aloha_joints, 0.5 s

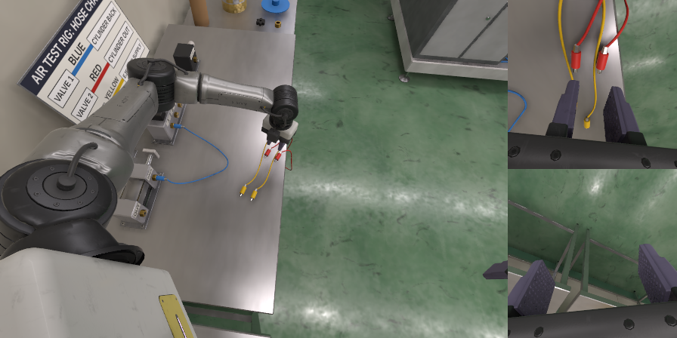R joints 75 37 -74 88 78 -97 48, 587 -217 286, 0 0 -100, 0 -100 0, 94. L joints 47 57 -67 94 -110 80 60, 483 375 99, -6 -2 -100, 44 -90 0, 31. Torso joints 490. Base. Head 58 64. Camera 193 52 768, 23 37 -90, 85 -53 0
[0.826, 0.998, -1.169, 1.634, -1.920, 1.389, 1.042, 0.32, 1.314, 0.652, -1.283, 1.534, 1.360, -1.691, 0.840, 1.00, 0.490, 0.000, 0.000, 0.000, 1.013, 1.116]

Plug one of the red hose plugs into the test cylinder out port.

[0.854, 0.939, -1.160, 1.553, -1.924, 1.403, 1.055, 0.32, 1.314, 0.652, -1.283, 1.534, 1.361, -1.690, 0.840, 1.00, 0.490, 0.000, 0.000, 0.000, 1.011, 1.116]
